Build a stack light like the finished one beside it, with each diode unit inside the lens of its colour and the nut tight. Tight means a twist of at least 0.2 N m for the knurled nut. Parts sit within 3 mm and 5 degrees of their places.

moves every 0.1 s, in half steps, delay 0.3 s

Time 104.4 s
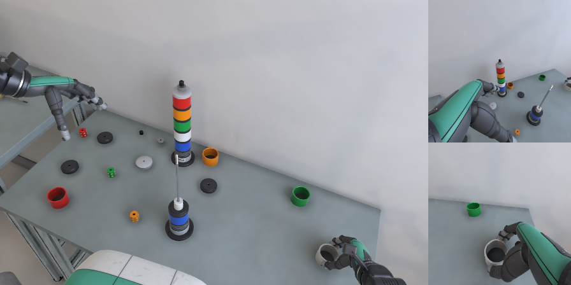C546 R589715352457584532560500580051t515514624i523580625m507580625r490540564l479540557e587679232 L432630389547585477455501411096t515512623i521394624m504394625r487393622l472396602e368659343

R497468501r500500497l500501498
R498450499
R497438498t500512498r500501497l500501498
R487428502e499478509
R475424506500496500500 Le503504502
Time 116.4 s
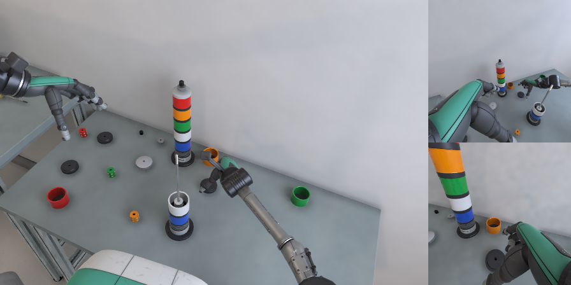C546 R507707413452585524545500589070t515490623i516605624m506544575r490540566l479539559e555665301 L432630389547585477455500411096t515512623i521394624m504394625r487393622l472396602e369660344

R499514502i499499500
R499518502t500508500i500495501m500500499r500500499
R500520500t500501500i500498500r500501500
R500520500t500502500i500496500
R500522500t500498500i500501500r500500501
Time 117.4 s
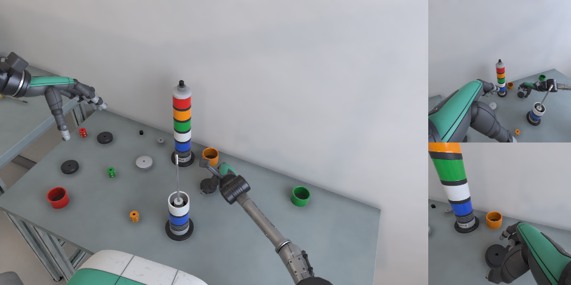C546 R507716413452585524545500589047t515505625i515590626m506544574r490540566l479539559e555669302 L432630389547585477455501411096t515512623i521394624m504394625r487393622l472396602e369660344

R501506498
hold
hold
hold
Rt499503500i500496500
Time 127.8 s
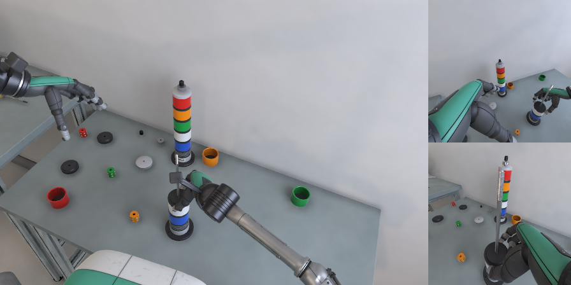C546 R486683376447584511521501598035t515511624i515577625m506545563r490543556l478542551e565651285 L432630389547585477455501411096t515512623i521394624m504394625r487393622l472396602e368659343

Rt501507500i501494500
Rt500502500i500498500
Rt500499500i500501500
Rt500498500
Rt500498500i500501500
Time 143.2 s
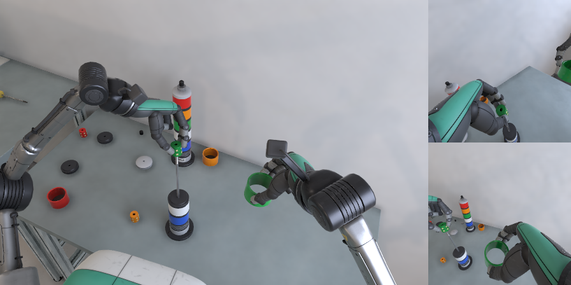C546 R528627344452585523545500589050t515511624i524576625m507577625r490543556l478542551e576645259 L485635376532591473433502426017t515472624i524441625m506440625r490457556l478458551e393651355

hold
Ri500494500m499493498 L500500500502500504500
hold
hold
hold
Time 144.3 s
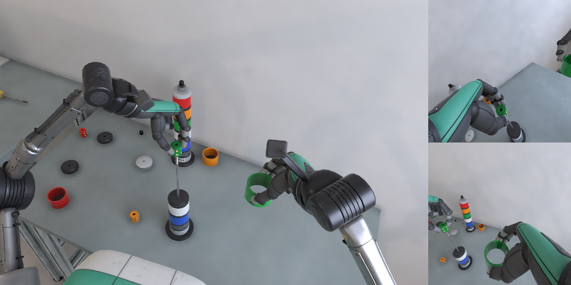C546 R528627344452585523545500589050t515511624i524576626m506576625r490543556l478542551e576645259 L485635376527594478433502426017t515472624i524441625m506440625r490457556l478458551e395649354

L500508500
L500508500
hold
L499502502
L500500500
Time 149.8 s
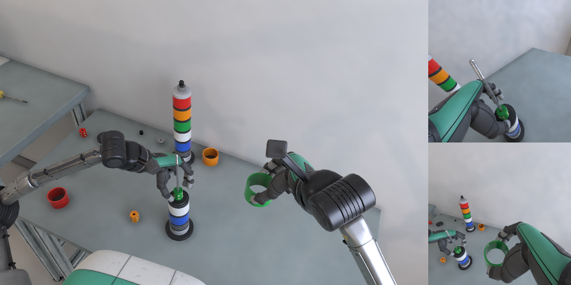C546 R528627344452585523545500589050t516511624i524576625m507576625r490543556l478542551e576645259 L485677376527594478433502426044t515483624i524424625m506424625r490460563l478460558e379669354

Ll501501501
L491496507
L478494517
L462492528
L452490537
R493498503500498500500 L439492543499496497500
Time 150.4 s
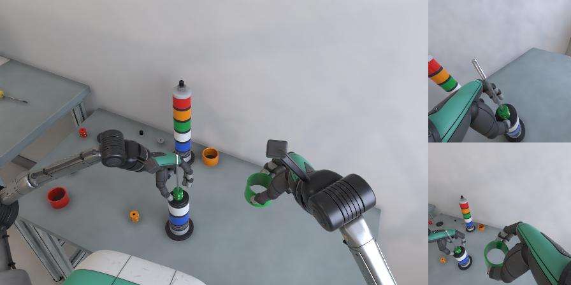C546 R528627344452585523545501589050t516511624i524576625m506576625r490543556l478542551e576645259 L484677377527594478433502426044t515483624i524424625m507424625r490460566l479461560e379669354

R487498511500496500500 L426498546499494497500
R475498522500494500500 L414506546498490496500
R464498532500492500500 L411510544496486495500
R454498545498488499500 L407516542496484495500
R448496555498486499500 L408516541496484495500
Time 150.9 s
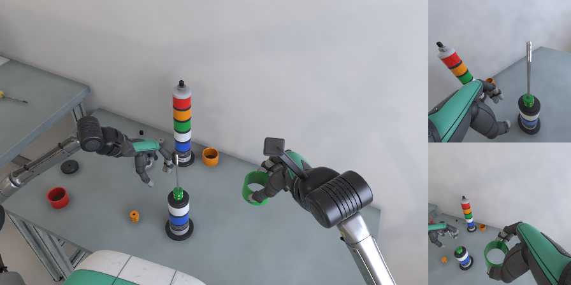C546 R526627346452585523543501590050t516511624i524576625m506576625r490543556l478542551e575645260 L469675388529593479435503424044t515483624i524424625m507424625r490460566l479461560e372671350

R442496561500484500500t499513499 L410516542496484495500
R442496561500484500500 L413516544498486496500
R441496560500484500500 L413516544498486496500
R439496559500486500500 L409516543497484493500
R434496551500488500500 L407514542497484493500
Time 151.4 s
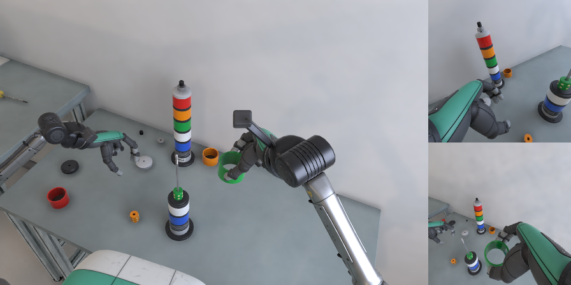C546 R513627359450585515531502595050t515511624i524576625m506576625r490543556l478542551e568641273 L445680400537591480447502415044t515483624i524424625m507424625r490460566l479461560e360676339

R430496542500490500500 L409512543496484495500
R428500531 L410512542498484496500
R427504521 L409518539498484496500
R442522512 L409518539498486496500
R466546506 L411516540496486495500
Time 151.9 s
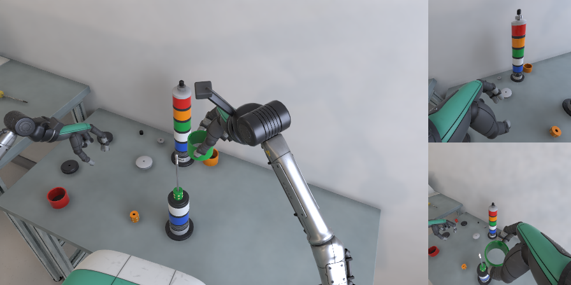C546 R497626373449585508520503598050t514511624i524576625m506576625r490543556l478542551e553638287 L422683412544588482459502409044t515483624i524424625m507424625r490460566l479461560e354677332

R491570504t502513499 L420522541496486495500
R499580502 L429534537498486496500
R502582501e539532493 L443546529499490497500
R500582500 L457554521
R500584500 L472554516
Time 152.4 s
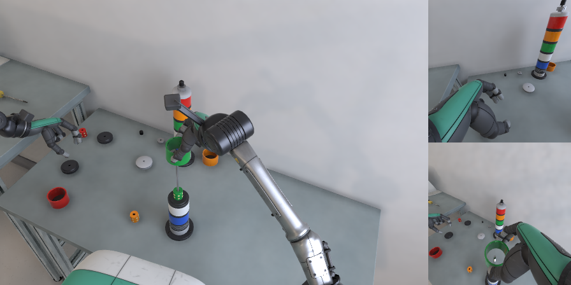C546 R486635376449585509521502598050t514511624i524576625m506576625r490543556l478542551e551641291 L401688422550585485471500404044t515483624i524424625m507424625r490460566l479461560e353677330

R498582499 L482548515
R497578498 L488540512
R497570498 L491530507
R498558499 L493516503
R500546500
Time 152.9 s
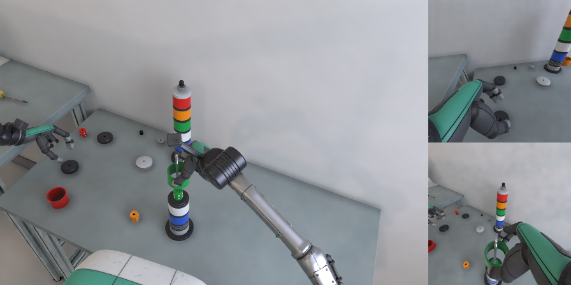C546 R486660376449585509521502598050t515511624i524576625m506576625r490543556l478542551e560650290 L391702429551585487475500403044t515483624i524424625m507424625r490460566l479461560e353679330

R498534499
R499526497
R499516497
hold
hold
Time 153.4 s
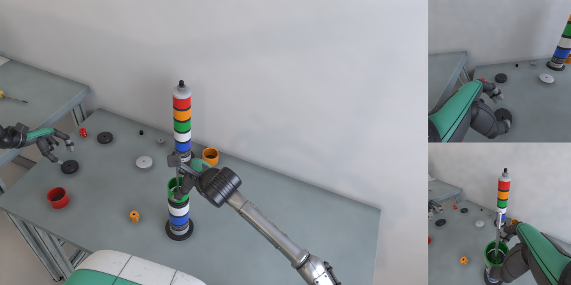C546 R486673376449585509520502598050t515511624i524576625m506576625r490543556l478542551e564656289 L390705430551585487475500403044t515483624i524424625m507424625r490460566l479461560e353679331

hold
hold
hold
R500496500
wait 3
R498500499
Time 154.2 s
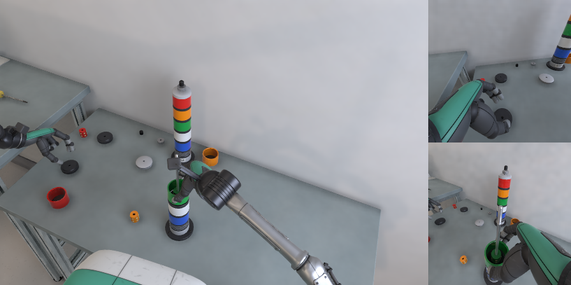C546 R486674376449585509520502598050t515511624i524576625m506576625r490543556l478542551e564657289 L390705430551585487475500403044t515483624i524424625m507424625r490460566l479461560e353679331

R498502499
R498504499
R500506500
R500508500
R501508498
R501506498
R500504500
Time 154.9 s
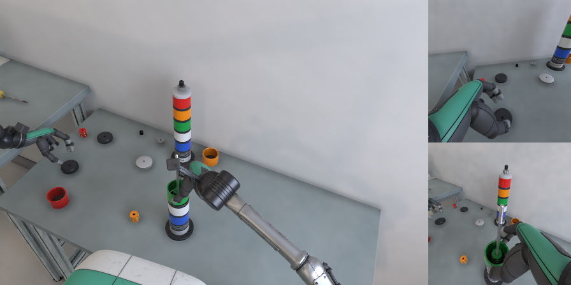C546 R485674376449585509520502598050t515511624i524576625m506576625r490543556l478542551e564657290 L390705430551585487475500403044t515483624i524424625m507424625r490460566l479461560e353679331

hold
hold
hold
Rt500506500i499497500m500497499
Rt499500500i499500500m500500501
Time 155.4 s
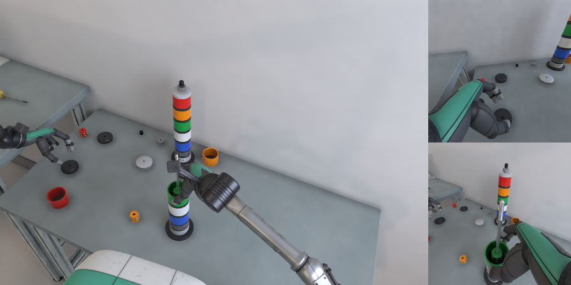C546 R485676376449585509520502598050t515511624i524576625m506576625r490543556l478542551e565657290 L390705430551585487475500403044t515483624i524424625m507424625r490460566l479461560e353679331

Rt500499500i500501500m500501500
Rt500499500i500502500m500502500
Rt500499500i500502500m500502500
Rt500498500i500503500m500503500
Rt500493500i500511500m500510500r500498504l500499503
Rt500490500i500514500m500514500r500499504
Rt500494500r500498507l501498506
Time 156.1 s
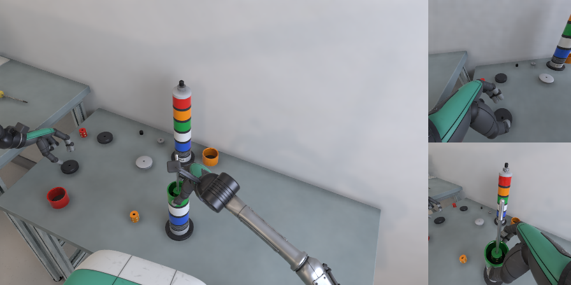C546 R485676376449585509520502598055t515508625i523578626m506579626r490543556l478542551e565658290 L390705430551585487475500403044t515483624i524424625m507424625r490460566l479461560e353679331

Rr500500504l500499503
Rr500500503l500500503
Rr500500502l500500502
Rr500500502
Rr500500502
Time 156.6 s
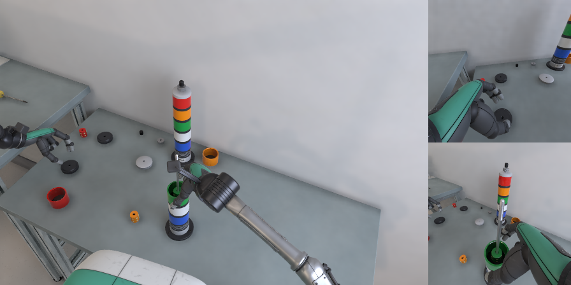C546 R485676376449585509520502598078t515500625i523592626m506593626r490541563l478540556e565658290 L390705430551585487475500403044t515483624i524424625m507424625r490460566l479461560e353679331

Rl501500501
Rr500499501
hold
R508500498r500499501l500499501
R521498496
R537496492
R550496490
R560496494
R564496501501504503500
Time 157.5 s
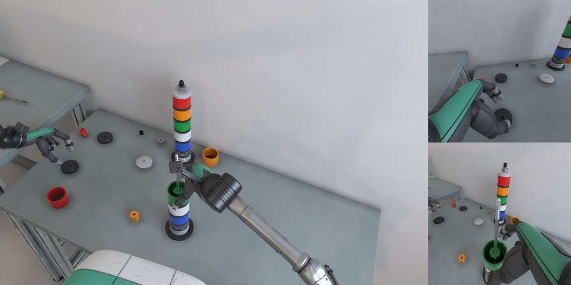C546 R487676376449585509520502598078t515500625i523593626m506593626r490540566l479539559e566658289 L390705430551585487475500403044t515483624i524424625m507424625r490460566l479461560e353679331

R561500515502512504500
R551508531503522507500
R543514542505526508500
R538516546507528509500
R538514549507528509500
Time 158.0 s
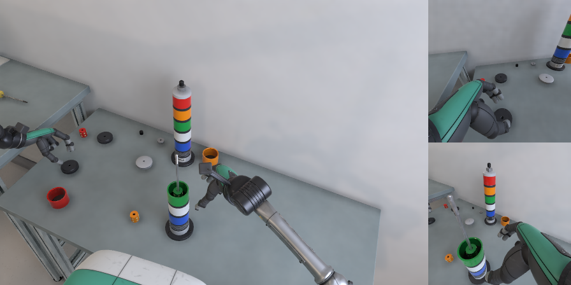C546 R502676376448584512524502597078t515500625i523593626m506593626r490540566l479539560e572661282 L390705430551585487475500403044t515483624i524424625m507424625r490460566l479461560e353679331

R538516549505528510500e497502505
R539516551508528510500t500501500
R538516549508530510500t500504500i500498500m500498500r500500499
R535516551507530509500t500501500i500499500r500501500
R526518553507528509500t500502500
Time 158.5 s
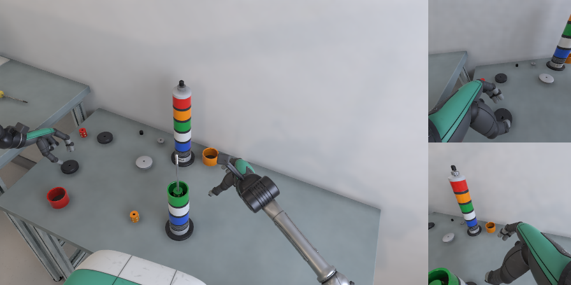C546 R513679388446579528547501588078t515500625i523593626m506593626r490540566l479539560e573663282 L390705430551585487475500403044t515483624i524424625m507424625r490460566l479461560e353679331

R515518556507526509500t500508500i500496500m500496499r500500499l500500499
R506522557505524508500t500501500i501500500m500499500r500499500l501500500
R494524561506522506500t500506500i500497500m500496500r500500499l500500499
R483526567507520504500t500497500i500501500m500501500r500500501l500500501
R473528568507520504500i500500499
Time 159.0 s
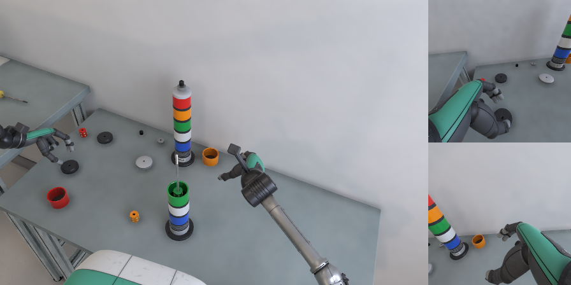C546 R522684403449572546567500574071t515504625i523591626m506590625r490541566l479539559e569666288 L390705430551585487475500403044t515483624i524424625m507424625r490460566l479461560e353679331

R469532568507520504500i500501500
R466532568507520504500
R464532572505520503500
R464532567505516503500
R467532555506512501500
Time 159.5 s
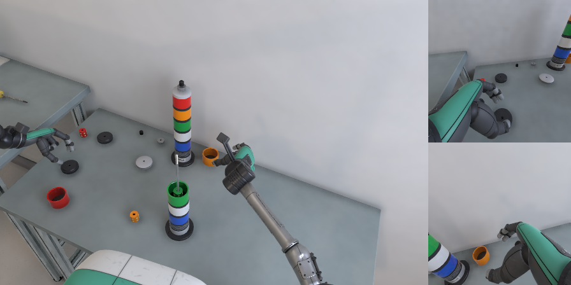C546 R518691421455568558580501560071t515504625i524590625m506590625r490540566l479539560e556669301 L390705430551585487475500403044t515483624i524424625m507424625r490460566l479461560e353679331

R475532541504510500500
R480532533
R487530522500502500500
R492524514
R496514507
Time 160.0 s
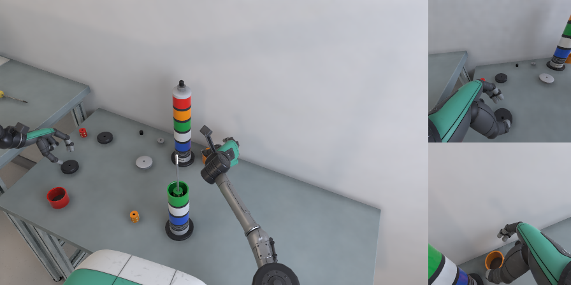C546 R511700437462564566587500550071t515504625i524590626m506590625r490540566l479539560e535674312 L390705430551585487475500403044t515483624i524424625m507424625r490460566l479461560e353679331

hold
hold
R500498500
hold
hold
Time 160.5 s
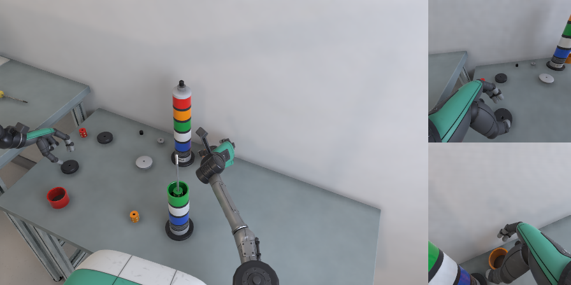C546 R509705441462564567587500549071t515504625i524590626m506590625r490540566l479539560e528678314 L390705430551585487475500403044t515483624i524424625m507424625r490460566l479461560e353679331

Lt500501500i500498501m500501500
Lt500507501i498491502m499510497
Lt500517501i495481501m498525480
Lt500525499i495478499m499530460
Lt500522498i494481497m501520461
Lm501508475
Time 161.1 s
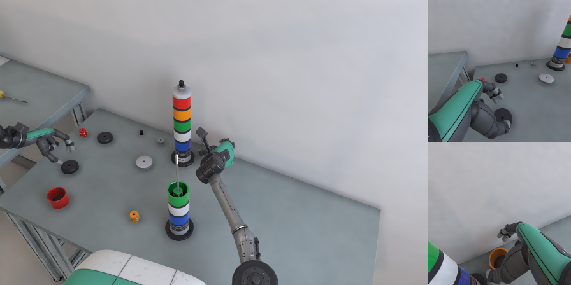C546 R509705441462564567587500549071t515504625i524590626m506590625r490540566l479539560e527678314 L390705430551585487475500403046t515484624i524420626m506427624r490460566l479461560e353679331

Lm501501489
Lm500500494
Li499500500
R500500500 L500502500t500495501i499505501m500500498
R500504500 L500504500t500490501i499511501
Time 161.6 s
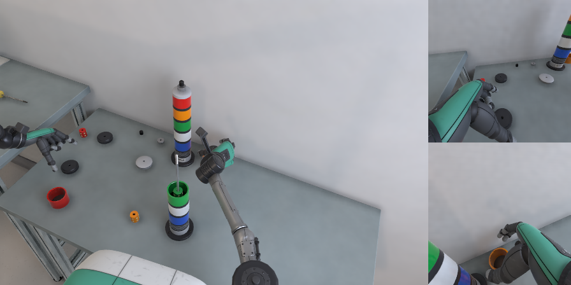C546 R509705441462564567587500549071t515504625i524590626m506590625r490540566l479539560e527678314 L390705430551585487475500403071t515512623i516395624m506457578r490460566l479461560e353679331

R500506500 L500508500t500488501i500511501
R499506502 L499510502t500492501
R499508502 L497514501t500494501i500506501m500500499l500500499
R500512500 L498518499t500499500i500503500m500499500l500499500
R500516500 L500520500t500498499i500504500m500500501
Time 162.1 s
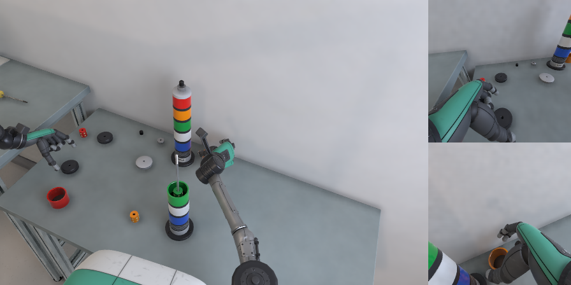C546 R509706441462564567587500549071t515504625i524590626m506590625r490540566l479539560e527678314 L390706430551585487475500403057t515502624i515405625m506457574r490460566l479461560e353680331

R500518500 L500522500m500500501
R499518502 L500524500t500501500i500501500
R500518500 L501526498t500494500i500507500m500500498r500500499l500500499
R499516497 L501524498t500498500i499500500m500500499r500500501l500501500
R501516498 L499522497i500498500
